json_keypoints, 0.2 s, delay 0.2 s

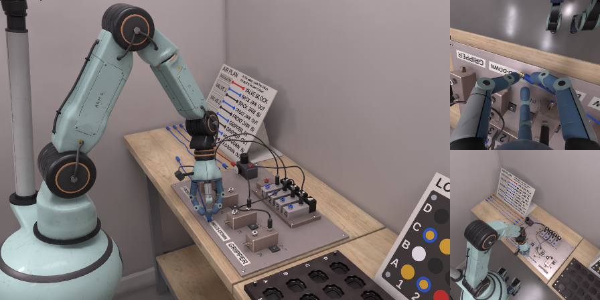R 310 -111 35, -18 -33 -93, 44 82 -38, 22, tips 0 -19 147, 16 10 147, -17 10 146. Camera -279 -1015 755, 53 73 -44, 81 -59 -2
{"arm": {"points": [331.2, -71.6, 146.1, 300.6, -128.6, 42.9, 319.1, -94.2, 27.0], "thumb": [0.0, -19.0, 146.8], "index": [16.4, 9.6, 146.9], "middle": [-16.6, 9.7, 146.3]}}

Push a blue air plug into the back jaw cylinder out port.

{"arm": {"points": [331.3, -74.1, 138.3, 300.2, -128.6, 33.8, 319.9, -93.8, 18.6], "thumb": [0.0, -19.1, 146.2], "index": [16.1, 9.3, 146.5], "middle": [-16.7, 9.8, 146.3]}}
